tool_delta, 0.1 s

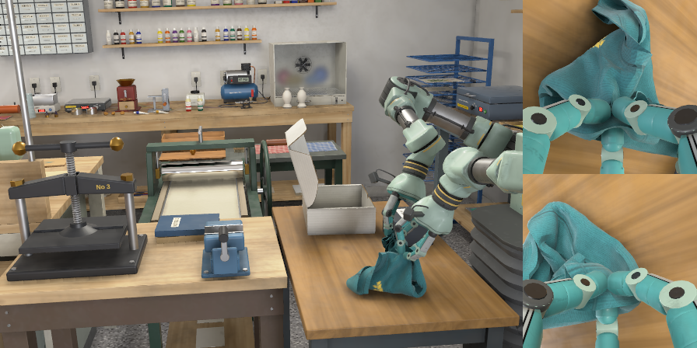R 303 526 1309, -39 87 -29, 69 49 54, 3, tips 0 -10 145, 7 2 144, -10 3 145. L 312 527 1189, -43 87 24, -78 -49 39, 3, tips 0 11 145, 7 -4 143, -10 -3 143. Base. Camera 622, -1 27 96, 100 3 0

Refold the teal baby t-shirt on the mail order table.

R498504498498496483497t500507496i489496494m513495493 L498496498501497518510t500479487i477513482m524511483 B500500500
